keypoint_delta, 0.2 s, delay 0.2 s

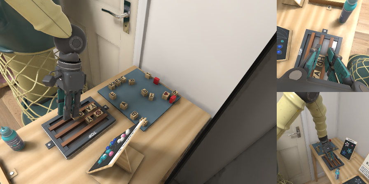R -186 465 344, -9 92 -38, -72 20 67, 23. Camera 536, 7 71 70, 99 -10 0

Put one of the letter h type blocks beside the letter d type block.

R501509500489504511500498501
